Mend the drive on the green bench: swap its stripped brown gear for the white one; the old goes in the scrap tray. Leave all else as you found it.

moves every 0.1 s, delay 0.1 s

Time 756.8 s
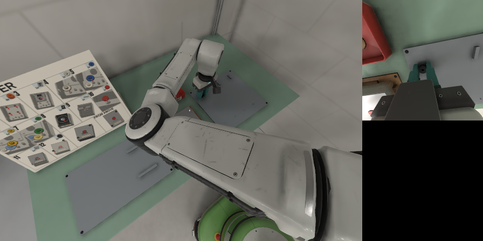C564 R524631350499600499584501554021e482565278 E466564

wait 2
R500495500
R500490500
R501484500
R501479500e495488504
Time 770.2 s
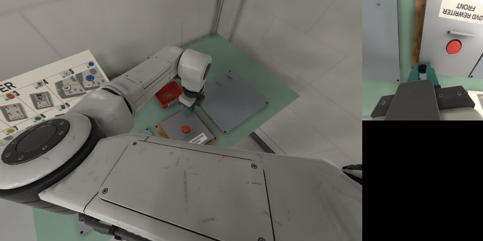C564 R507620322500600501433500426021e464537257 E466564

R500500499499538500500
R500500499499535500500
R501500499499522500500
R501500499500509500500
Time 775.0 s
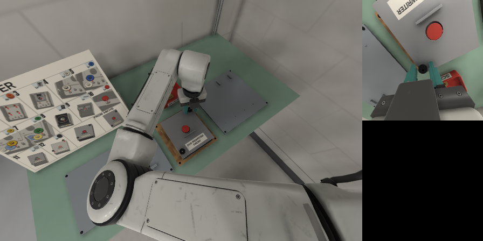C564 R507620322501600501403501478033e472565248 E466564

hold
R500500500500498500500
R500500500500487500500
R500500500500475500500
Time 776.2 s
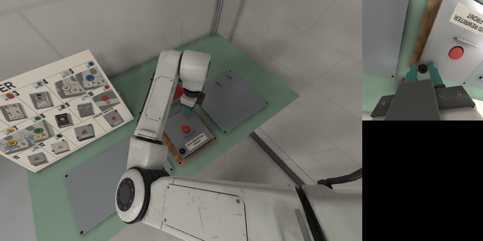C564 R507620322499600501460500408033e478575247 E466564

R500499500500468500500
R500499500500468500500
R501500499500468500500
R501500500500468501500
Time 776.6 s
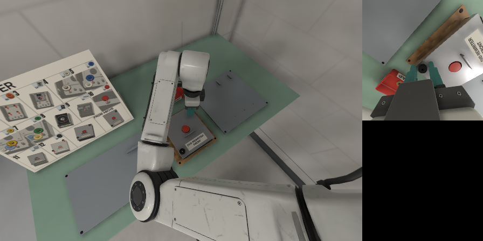C564 R508620322500600501506501400033e483581246 E466564

R500500500500468501500
R500500500500468500500
R500500500500468500500
R500500500500468500500
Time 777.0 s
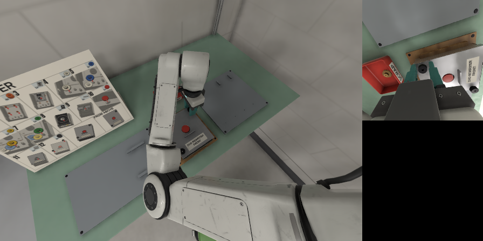C564 R508620322499600500550501413033e489587246 E466564

R500499500500468500500
R500499500500468500500
R500500499499469500500
R501500499499469500500
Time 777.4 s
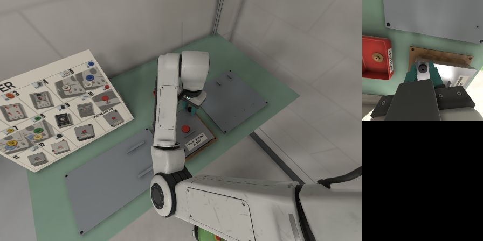C564 R508620322499600500584501445033e492590247 E466564

R501500500500468500500
R500500500500468500500
R500500500500468500500
R500499500500468500500
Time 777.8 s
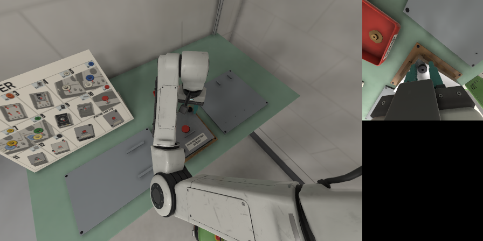C564 R508620322499600499599500488033e492590247 E466564

R500499500500470500500
R500500500500481500500
R500500500500492500500
hold
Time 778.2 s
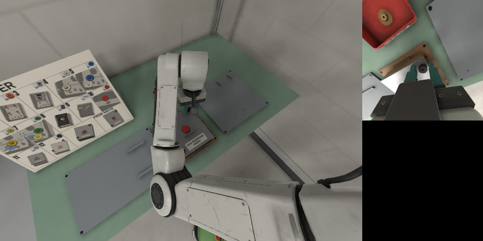C564 R508620323500600499598500522033e492590247 E466564

hold
hold
hold
hold
R500500500500500500496
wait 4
R500499500500501500496
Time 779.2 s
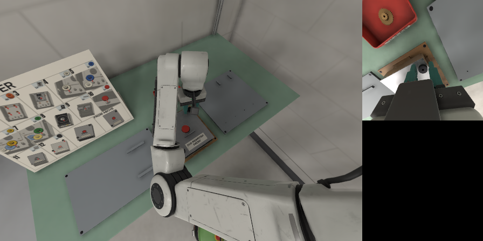C564 R508620323500600499597500523028e492590247 E466564

hold
R500500500500500500496
hold
R500500500500500500496
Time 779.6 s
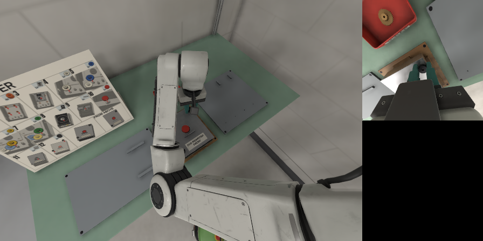C564 R508620323500600499598500522021e492590247 E466564

hold
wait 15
R500500500500509500500
R500500500500525500500
R500500500500536500500
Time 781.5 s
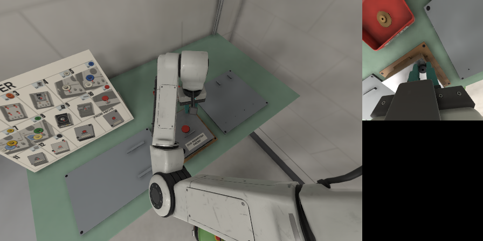C564 R508620323500600499599500513021e492590247 E466564

R500500500500541500500
R500500500500542500500
R501500500500541500500
R501500500500541500500
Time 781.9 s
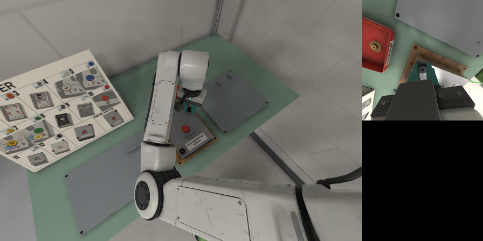C564 R508620322499600499590500456021e485583247 E466564

R501500500500541500500
R501500500500542500500
R500500500500542500500
R500500500500541500500
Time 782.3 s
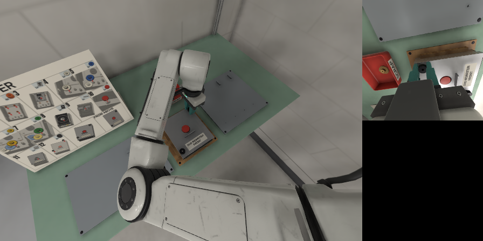C564 R508620322499600500549500413021e479576247 E466564

R500500500500541500500
R500500500500541500500
R500500500500541500500
R500500499500541500500
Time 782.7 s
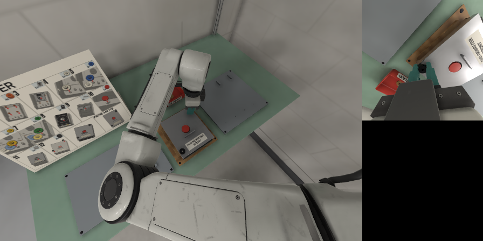C564 R508620322499600501493500400021e474568248 E466564

R500500499500542500500
R501500499500542500500
R501499500499541500500
R501499500499541500500
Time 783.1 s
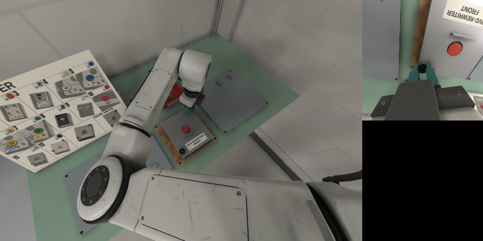C564 R507620322499600501437500422021e470561249 E466564

R501499500500542500500
R500499500500542500500
R500499500500532500500
R500499500500516500500
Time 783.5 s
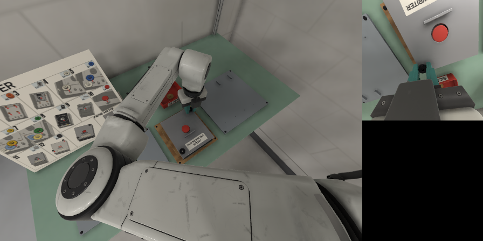C564 R507620323500600501405500470021e467554251 E466564

hold
hold
R500500500500500500515
R500500500500500500512
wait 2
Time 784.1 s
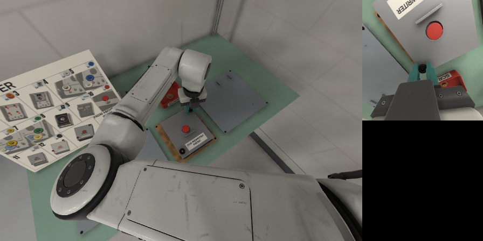C564 R507620323500600501403500478021e467553251 E466564

hold
hold
hold
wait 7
R500499500500493500500
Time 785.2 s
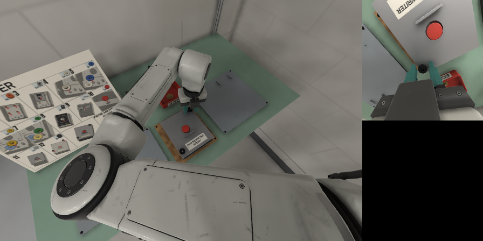C564 R507620323500600501403500478033e467553251 E466564

R500499500500481500500
R500500499500471500500
R500500499500468500500
R500500500500468500500
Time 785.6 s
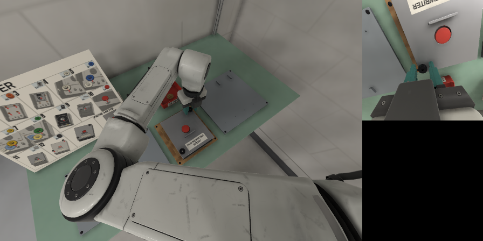C564 R507620322500600501413500450033e468555250 E466564

R501500500500468500500
R500500500500468501500
R500500500500468501500
R500499500500468500500
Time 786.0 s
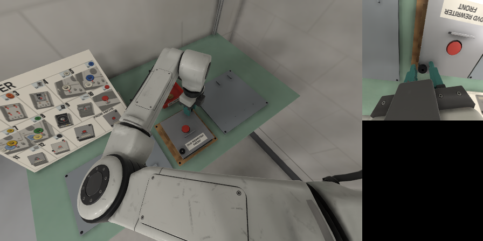C564 R507620322499600501445500417033e470561249 E466564

R500500500500468500500
R500500500500468500500
R500500500500468500500
R500499500500468500500
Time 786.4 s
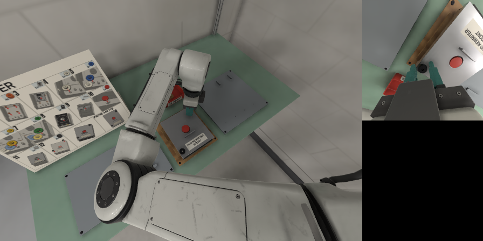C564 R508620322499600500488500401033e473567248 E466564

R501499500500468500500
R500500500500468501500
R501500500500468500500
R500500500500468500500
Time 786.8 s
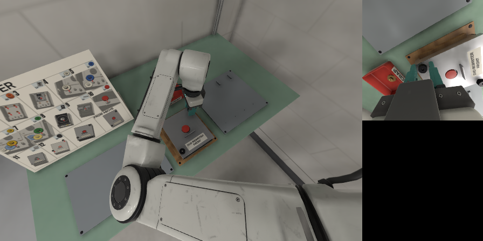C564 R508620322499600500534500406033e477573247 E466564

R500500499500468500500
R500500500500468500500
R501500500500468500500
R501499500500468501500
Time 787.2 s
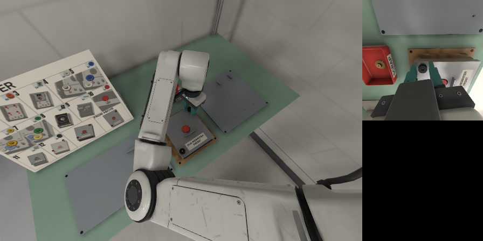C564 R508620322500600500573500431033e481579246 E466564

R500499500500468500500
R500500500499468500500
R500500500499468500500
R501500500500469500500
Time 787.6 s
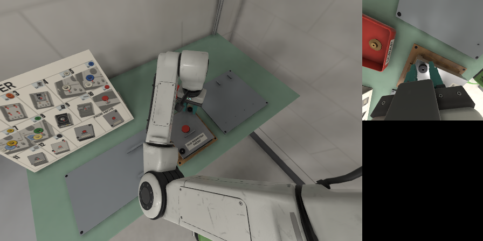C564 R508620322500600499596500472033e487585247 E466564

R500500499500469500500
R499500499500468501500
R500500500500475501500
R500499500500487500500
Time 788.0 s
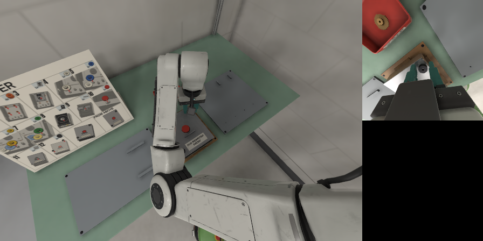C564 R508620322500600499599500516033e492590247 E466564

hold
hold
R501500500
hold
hold
hold
R500500500500500500496
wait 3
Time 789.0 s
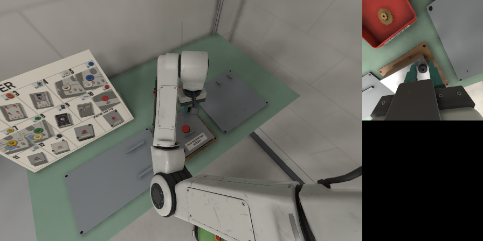C564 R508620323500600499597500523033e492590247 E466564

hold
R500499500500500500496
hold
R500500500500500500496
